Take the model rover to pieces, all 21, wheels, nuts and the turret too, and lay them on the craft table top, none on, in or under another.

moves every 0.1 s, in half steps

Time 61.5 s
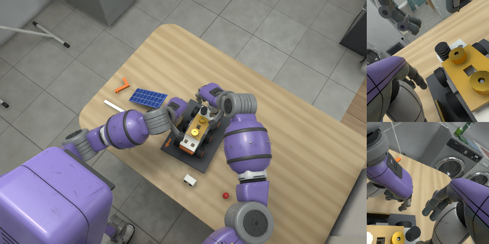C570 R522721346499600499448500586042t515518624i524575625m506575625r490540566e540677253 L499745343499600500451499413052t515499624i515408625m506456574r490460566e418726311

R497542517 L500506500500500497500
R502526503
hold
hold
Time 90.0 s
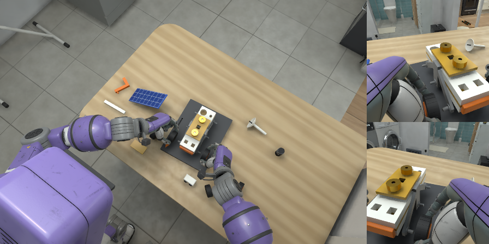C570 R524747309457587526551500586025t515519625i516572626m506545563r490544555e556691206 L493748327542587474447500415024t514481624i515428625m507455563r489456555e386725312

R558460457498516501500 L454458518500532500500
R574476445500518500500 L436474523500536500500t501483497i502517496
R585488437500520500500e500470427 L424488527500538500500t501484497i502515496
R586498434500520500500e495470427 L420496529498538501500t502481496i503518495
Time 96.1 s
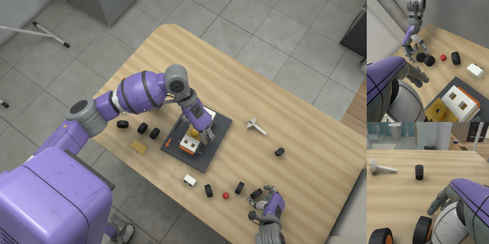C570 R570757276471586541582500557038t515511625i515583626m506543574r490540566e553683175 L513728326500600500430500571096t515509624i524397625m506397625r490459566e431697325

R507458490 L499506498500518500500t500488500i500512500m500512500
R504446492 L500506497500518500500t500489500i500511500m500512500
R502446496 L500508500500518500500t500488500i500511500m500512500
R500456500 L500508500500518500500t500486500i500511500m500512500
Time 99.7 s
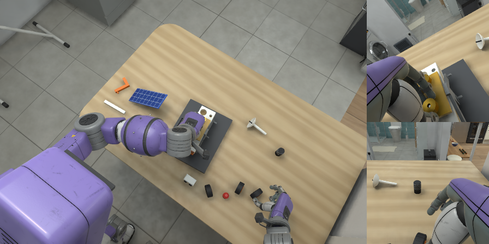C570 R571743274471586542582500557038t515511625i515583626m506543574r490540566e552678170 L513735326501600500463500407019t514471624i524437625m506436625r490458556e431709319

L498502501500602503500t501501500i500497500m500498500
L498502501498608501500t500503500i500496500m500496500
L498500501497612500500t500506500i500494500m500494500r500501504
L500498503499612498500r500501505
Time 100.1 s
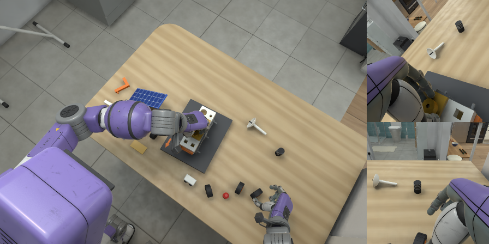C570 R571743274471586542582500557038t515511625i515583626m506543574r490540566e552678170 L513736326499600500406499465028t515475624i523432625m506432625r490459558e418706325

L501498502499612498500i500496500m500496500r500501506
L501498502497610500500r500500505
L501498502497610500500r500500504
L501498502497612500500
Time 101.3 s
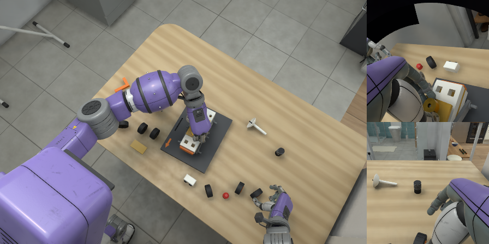C570 R571743274471586542582500557038t515511625i515583626m506543574r490540566e552678170 L513735326500600500464500593021t515472624i524436626m507436625r490460566e442691322

L501502502500464500500t501490497
L500500500500424500500t501493498m500501499r500500497
L497500500500400500500t501495499m500502499r500500497e400536532
L499500498500392500500t501494499i500502500r500500497
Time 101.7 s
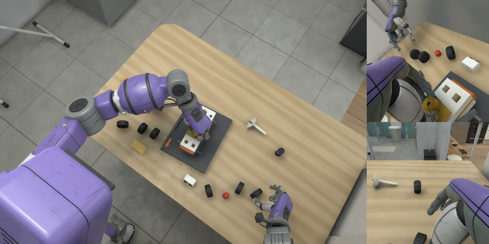C570 R571743274470586542582500557038t515511625i515583626m506543574r490540566e552678170 L513735327499600501425499566019t515469623i523434625m507435624r490459562e427697327

L500500497499394498500t501493498i500503499m499504499r500500497
L502500499499396498500t502491498i500504499m499505499r500500497
L500500500499396498500t502491497
L500500500499394498500t502489497i499505499m500506498r500499498
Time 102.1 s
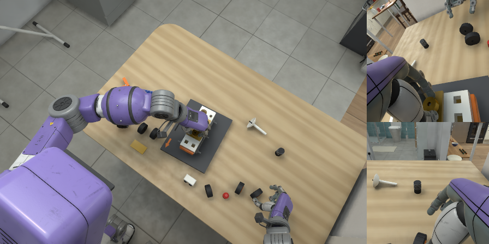C570 R571743274470586542582500557038t515511625i515583626m506543574r490540566e552678170 L513735326499600500400499495017t515468623i524435625m506437624r490459558e416700329

L502500499500392500500i499506499r500499498
L503500500502392499500
L503500500502392499500t502489497r500499499
L501500502501390502500t503488497m500504499e582510467
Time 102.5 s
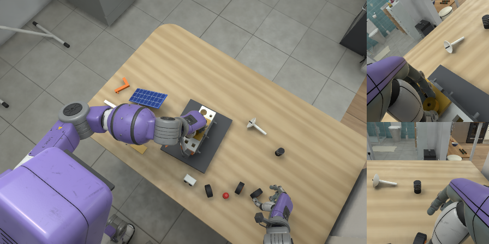C570 R571743274471586542582500557038t515511625i515583626m506543574r490540566e552678170 L513735326500600500426500432016t514469624i524436625m506438624r490458557e424704325

L501500502501416502500t501494498i499502499m500502499
L501500502501460502500t501500500i500499500m500499500r500501500
L501502502500514503500t500501500
L498502501500568503500t501501500i500498500m500498500
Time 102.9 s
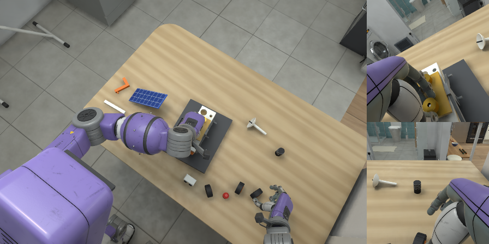C570 R571743274471586542582500557038t515511625i515583626m506543574r490540566e552678170 L513735326500600500459500409019t514471624i524436625m506437624r490459556e431705322

L498500501500600503500t501501500i500497500m500497500e427484535
L498500501498610501500t500502500i500497500m500497500
L498500501500612500500t500506500i500495501m500494501r500501504
L498502501499612498500t500506500r500501505
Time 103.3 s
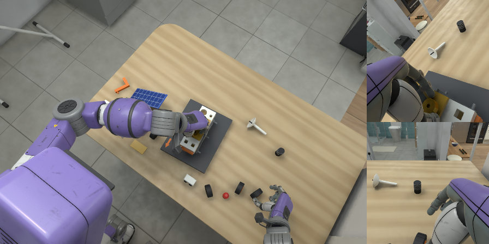C570 R571743274471586542582500557038t515511625i515583626m506543574r490540566e552678170 L513735326499600501407499464026t514474624i524432625m506433624r490459557e417701328

L501500502497606500500i500497500m500496500r500501506e489466515
L501498502497604500500i500498500m500498500r500500505
L501498502497604500500r500500504
L501500502497608500500r500500503
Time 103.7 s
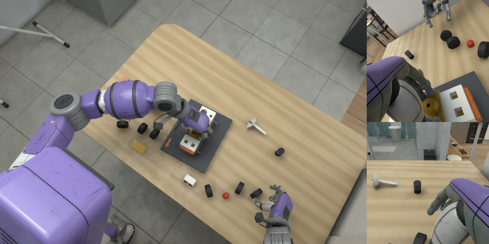C570 R571743274471586542582500557038t515511625i515583626m506543574r490540566e552678170 L513735326499600501408499540034t515478624i524428625m506429625r490460564e420696329

L501498502499610498500
L502500499499610498500
L500500497498596501500e606452462
L500498497500560503500
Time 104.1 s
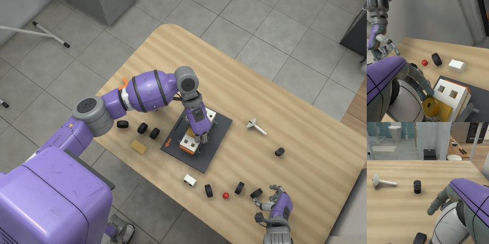C570 R571743274471586542582500557038t515511625i515583626m506543574r490540566e552678170 L513736326500600499462501593035t515478624i524428625m506429625r490460566e440690323

hold
hold
hold
Lt500497501i500504500m500502501
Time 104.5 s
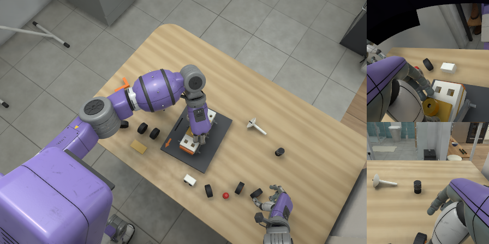C570 R571743274471586542582500557038t515511625i515583626m506543574r490540566e552678170 L513735326499600500471500596035t515478624i524428625m506429625r490460566e444688322

L502500499500498500500t500492501i500509500m500508501
L500500500t500489500i500512500m500512500
L498500501500496500500t500497499i500502499m500502499
Lt501494498i500502499m500502498r500500499
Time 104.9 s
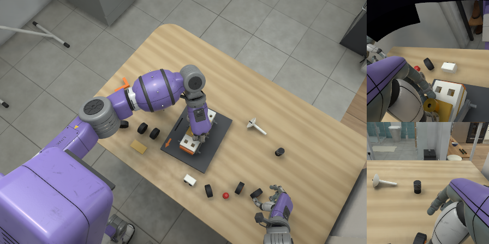C570 R571743274471586542582500557038t515511625i515583626m506543574r490540566e552678170 L513735326499600500469500595019t515472625i524437626m506437626r490460566e443688322

L500500500502490499500t501489497i499504498m500503498r500500497
L500502500502452499500t502486496i499506498m500506498
L500502500500412500500r500500497
L498500501500396500500i499507498r500500497
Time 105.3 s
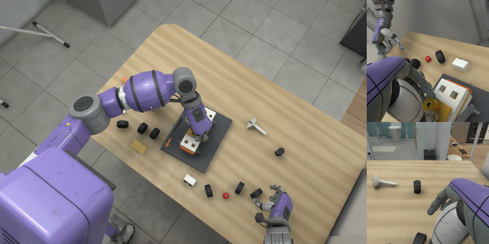C570 R571743274470586542582500557038t515511625i515583626m506543574r490540566e552678170 L513735327499600501447499585016t514469624i524437625m506437624r490460563e432692327

L500500500499392498500e405514528
L499500498499398498500m500505498r500500497
L499500498499402498500e451510507
L500500500499400498500r500499497
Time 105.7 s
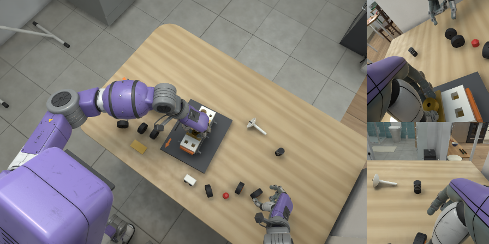C570 R571743274471586542582500557038t515511625i515583626m506543574r490540566e552678170 L513735326499600501401499515016t514469624i524438625m506437624r490460559e416695331

L502500499499400498500
L502500499500396500500
L502500499500394500500t502488497r500499499
L501500502501388502500
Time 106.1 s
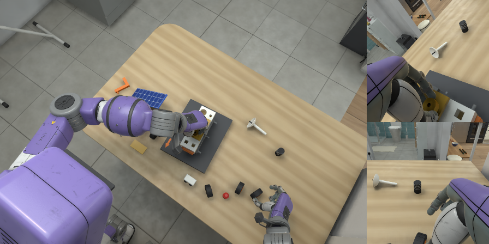C570 R571743274471586542582500557038t515511625i515583626m506543574r490540566e552678170 L513735326500600499418500443016t514469624i524438625m506437624r490459557e419698329

L501500502501386502500
L500500500501408502500t502493498i499503499m500502499e574508470
L500500500501452502500t500499500i500499500m500500501
L500500500501508502500t500501500m500499500
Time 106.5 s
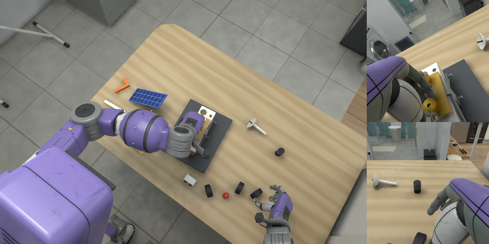C570 R571743274470586542582500557038t515511625i515583626m506543574r490540566e552678170 L513735326501600500464500407017t514470624i524438625m506437624r490458557e432700324

L498502501501564502500t501501500i500498500m500498500
L498502501500600503500t501501500i500498500m500497500
L498500501500612503500t500502500i500497500m500497500e426478530
L498500501500610500500t500506500i500494500m500494500r500501503
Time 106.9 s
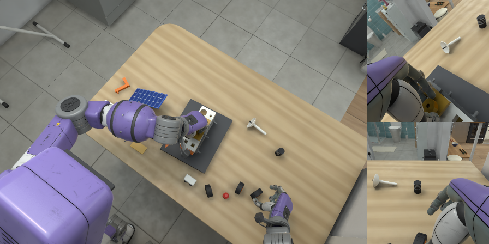C570 R571743274471586542582500557038t515511625i515583626m506543574r490540566e552678170 L513735326499600500417499444023t515472624i524435625m506434625r490458557e420698329

L500500500497604500500t500506500i500494501r500501505
L501500502497600500500m500496501r500502506e485474510
L500498503497596500500r500501506
L500498503499598498500i500499500
